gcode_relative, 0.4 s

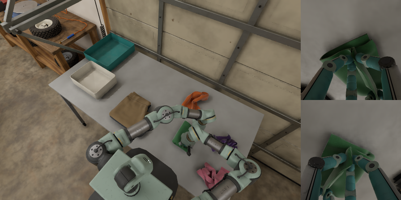R 443 -53 865, 1 19 -98, 0 98 19, 3, tips 0 -18 146, 5 2 148, -5 1 148. L 576 -56 863, 0 19 -98, 0 -98 -19, 3, tips 0 20 145, 5 0 147, -4 0 148. Base. Camera 1 -114 1959, 45 33 -83, 59 -81 0

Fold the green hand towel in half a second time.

T1 G91 G1 X1.4 Y-5.2 Z-4.7 A-2.8 B0.1 C0.0 S6.7
T2 G91 G1 X-3.9 Y-5.3 Z-0.6 A-3.3 B0.2 C0.0 S8.1
